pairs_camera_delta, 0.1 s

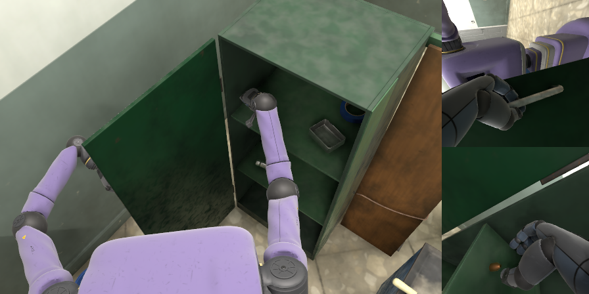R 122 -149 1418, 30 25 92, -60 -70 39, 38, tips 17 14 105, 26 67 107, 7 67 107. L -309 120 1290, 86 18 47, -12 -83 55, 0, tips 17 -38 103, 26 -41 104, 7 -41 104. Camera 2031, -8 -54 -84

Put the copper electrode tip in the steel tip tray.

R: position x=-1 y=-2 z=+2 rotation rx=+0.5 ry=-0.5 rz=+0.3 grip=+1 thumb thumb_x=+0 thumb_y=+0 thumb_z=+0 index index_x=+0 index_y=+0 index_z=+0 middle middle_x=+0 middle_y=+0 middle_z=+0 | L: position x=-4 y=+1 z=-1 rotation rx=+0.0 ry=-0.3 rz=-0.1 thumb thumb_x=+5 thumb_y=-28 thumb_z=-18 index index_x=+0 index_y=+18 index_z=-14 middle middle_x=+0 middle_y=+8 middle_z=-5
